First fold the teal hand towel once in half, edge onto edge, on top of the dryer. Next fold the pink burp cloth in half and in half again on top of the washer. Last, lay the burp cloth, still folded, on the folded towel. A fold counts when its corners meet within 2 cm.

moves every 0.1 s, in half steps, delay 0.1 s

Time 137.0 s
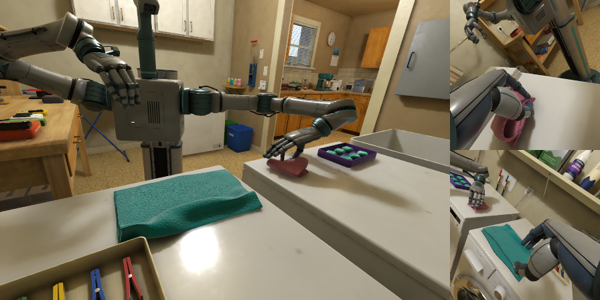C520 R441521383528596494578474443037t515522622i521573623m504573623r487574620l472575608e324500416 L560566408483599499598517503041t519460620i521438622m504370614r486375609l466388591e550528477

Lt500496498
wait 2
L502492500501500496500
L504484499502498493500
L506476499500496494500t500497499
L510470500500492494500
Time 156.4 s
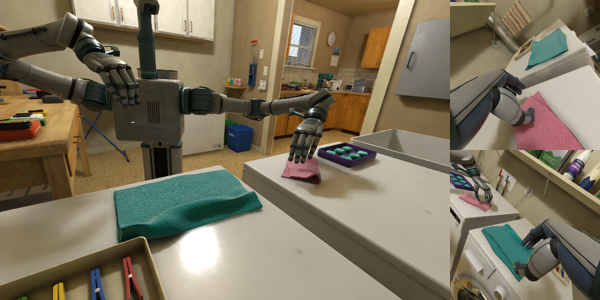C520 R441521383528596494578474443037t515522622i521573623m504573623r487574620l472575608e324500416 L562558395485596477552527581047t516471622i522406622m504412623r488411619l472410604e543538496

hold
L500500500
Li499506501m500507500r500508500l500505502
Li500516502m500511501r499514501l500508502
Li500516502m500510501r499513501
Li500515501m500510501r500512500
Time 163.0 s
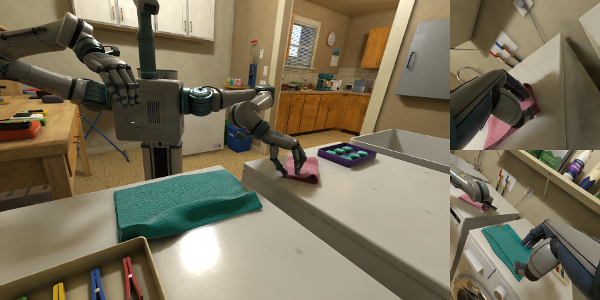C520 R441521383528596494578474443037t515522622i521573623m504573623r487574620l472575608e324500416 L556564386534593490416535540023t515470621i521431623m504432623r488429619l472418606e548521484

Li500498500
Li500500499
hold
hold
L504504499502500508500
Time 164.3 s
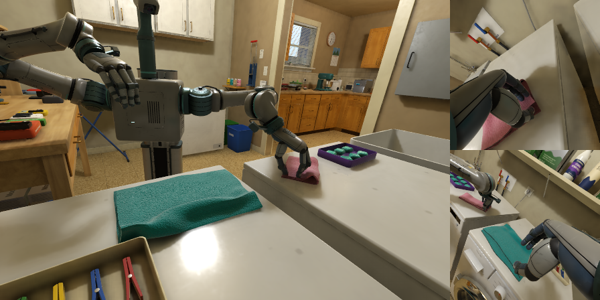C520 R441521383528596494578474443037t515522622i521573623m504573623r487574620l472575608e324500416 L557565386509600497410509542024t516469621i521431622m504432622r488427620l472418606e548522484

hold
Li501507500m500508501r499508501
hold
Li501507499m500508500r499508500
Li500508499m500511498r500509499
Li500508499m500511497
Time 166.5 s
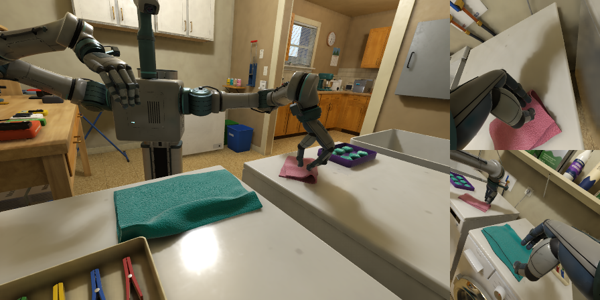C520 R441521383528596494578474443037t515522622i521573623m504573623r487574620l472575608e324500416 L567558383478597510412476540009t516471622i521448620m504448621r487442619l472418606e550524474

L472524513
L476494520497510497500
L485456524494520493500
L493454522494526491500
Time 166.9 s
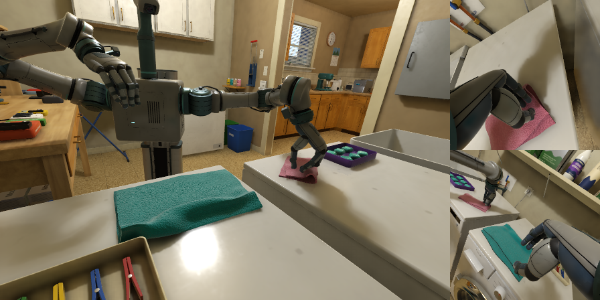C520 R441521383528596494578474443037t515522622i521573623m504573623r487574620l472575608e324500416 L563561385478597510412476541009t516471622i521448620m504448621r487442619l472418606e549524478

L496472517493530489500
L497486513493532489500
L497494513494530491500
L498498509495518495500
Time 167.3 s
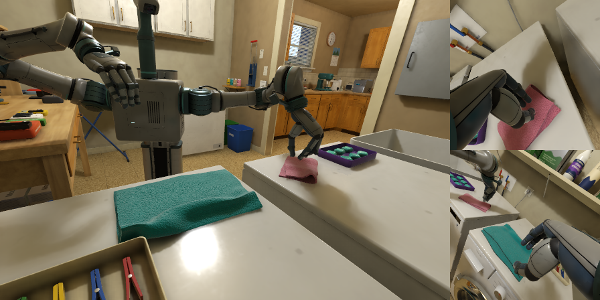C520 R441521383528596494578474443037t515522622i521573623m504573623r487574620l472575608e324500416 L562553389489599509422486562009t516471622i521448620m504448621r487442619l472418606e548523486

L500500502498506499500
hold
hold
L513508486503486505500
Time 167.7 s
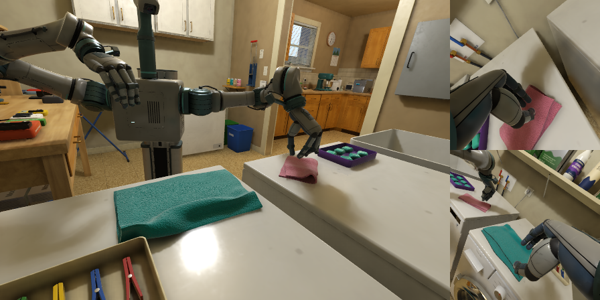C520 R441521383528596494578474443037t515522622i521573623m504573623r487574620l472575608e324500416 L562553390492599507428490568009t516471622i521448620m504448621r487442619l472418606e547524489

L524518471506474509500
L525528467509470510500
L520532472509472510500
L514528482506476509500
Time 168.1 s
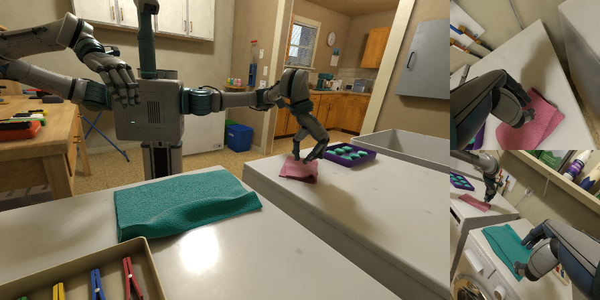C520 R441521383528596494578474443037t515522622i521573623m504573623r487574620l472575608e324500416 L565556386485598509419482556009t516471622i521448620m504448621r487442619l472418606e549524481

L508526490506478507500
L501524496503484503500
L496520499500490502500
L490512502
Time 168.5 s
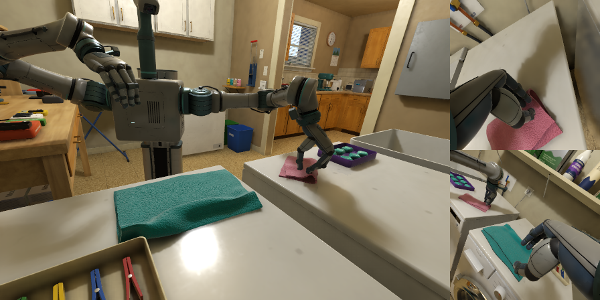C520 R441521383528596494578474443037t515522622i521573623m504573623r487574620l472575608e324500416 L567562383478597511412476542009t516471622i521448620m504448621r487442619l472418606e550525475

L486506503
L487504505
L487504507
L487502507
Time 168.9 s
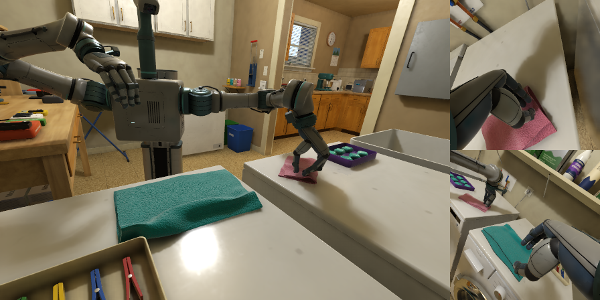C520 R441521383528596494578474443037t515522622i521573623m504573623r487574620l472575608e324500416 L564564384478597510412476540009t516471622i521448620m504448621r487442619l472418606e550525476

L487500507
L489494505
L490486502
L493480504
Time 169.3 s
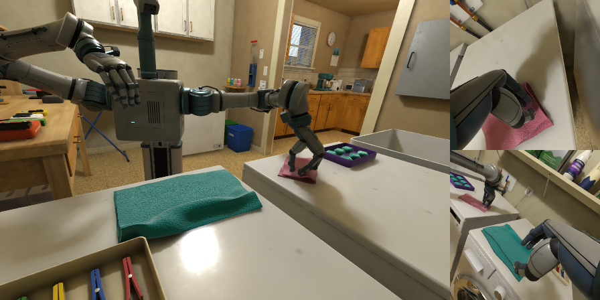C520 R441521383528596494578474443037t515522622i521573623m504573623r487574620l472575608e324500416 L562563385478597510412476540009t516471622i521448620m504448621r487442619l472418606e550524477

L498476507500504498500
L498472509497510495500
L499470511496518491500
L497476511493526489500
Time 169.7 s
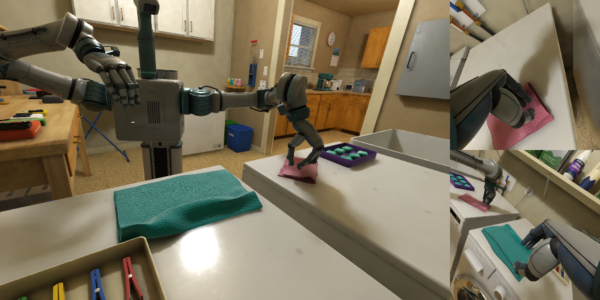C520 R441521383528596494578474443037t515522622i521573623m504573623r487574620l472575608e324500416 L561559386480597510413478543009t516471622i521448620m504448621r487442619l472418606e549524478

L496488509493528489500
L500496506496518493500
L500498502
hold
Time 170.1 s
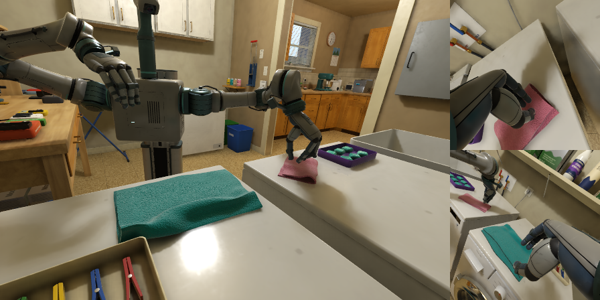C520 R441521383528596494578474443037t515522622i521573623m504573623r487574620l472575608e324500416 L561555388489599509420486558009t516471622i521448620m504448621r487442619l472418606e548524484

hold
L503490505496524499500
L509482512493550496500
L511480518492560494500
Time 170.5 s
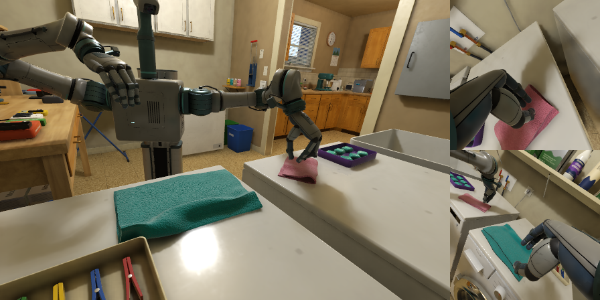C520 R441521383528596494578474443037t515522622i521573623m504573623r487574620l472575608e324500416 L561554388490599508424487564009t516471622i521448620m504448621r487442619l472418606e548524486

L511482518493562496500
L510488516493560498500
L513494517493560498500
L513498517496560499500
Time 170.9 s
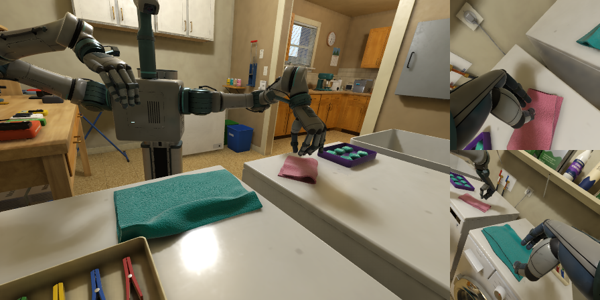C520 R441521383528596494578474443037t515522622i521573623m504573623r487574620l472575608e324500416 L563551392496600506455493589009t516471622i521448620m504448621r487442619l472418606e545528493

L513500519496562499500
L512502522496562499500
L512502522496560501500
L514504521496560501500
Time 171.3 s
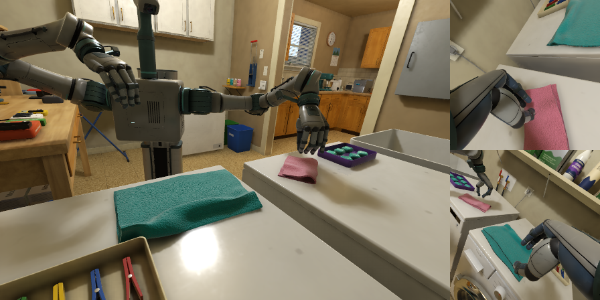C520 R441521383528596494578474443037t515522622i521573623m504573623r487574620l472575608e324500416 L566551396500600502504498600009t516471622i521448620m504448621r487442619l472418606e544532495

L513506519496556501500
L507504513499536502500
hold
hold
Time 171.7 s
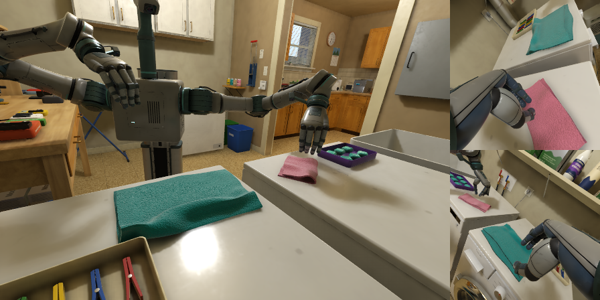C520 R441521383528596494578474443037t515522622i521573623m504573623r487574620l472575608e324500416 L568552400500600499541501591009t516471622i521448620m504448621r487442619l472418606e545533492

hold
Lt500501501
Lt500506502i501488503m500495502r500499500
Lt499526503i501461501m499473504r500488502l500497499
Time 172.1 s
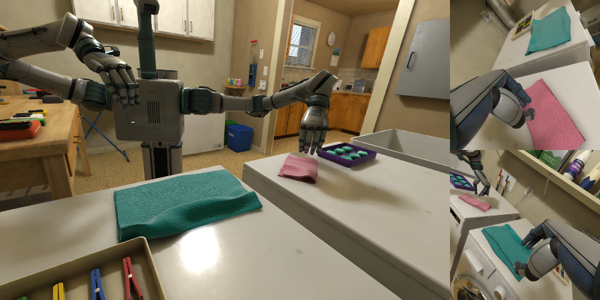C520 R441521383528596494578474443037t515522622i521573623m504573623r487574620l472575608e324500416 L568552400499600500542501591009t516472622i521448620m504448621r487442619l472418606e545533492

Lt498548495i501437489m499444497r498462499l499487496
Lt498554485i500437477m500431484r497442489l494469484
Lt500540482i500459476m501446478r501444482l497466477
Lt500521486i499484487r502461480l498472476
